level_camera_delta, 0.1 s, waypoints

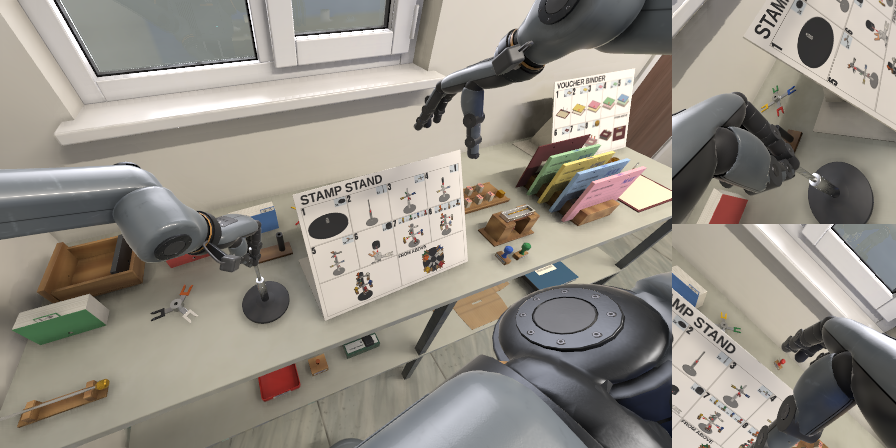R 195 244 456, 0 100 0, -49 0 87, 96, tips 17 -13 122, 29 106 124, 6 107 125, -18 107 121. L -167 444 335, 0 100 1, -34 1 -94, 0, tips 15 -44 123, 23 -47 123, 6 -47 122, -14 -43 57. Base. Camera 622, 0 72 70, 100 0 0

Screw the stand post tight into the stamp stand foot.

R500501501 L501501500499498500525t501518501i502479502m500477503r500502508
